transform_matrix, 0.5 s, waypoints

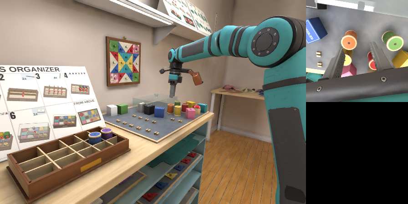R 517 -589 966, 4 3 -100, 0 -100 -3, 50. Camera 365 355 1136, 27 -94 -22, -96 -28 4
matrix: 0.999 0.000 0.044 0.517 -0.001 -0.999 0.035 -0.589 0.044 -0.035 -0.998 0.966; gripper: 0.050

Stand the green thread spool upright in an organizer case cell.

matrix: 0.994 -0.111 0.006 0.493 -0.111 -0.994 0.007 -0.674 0.006 -0.008 -1.000 0.945; gripper: 0.052
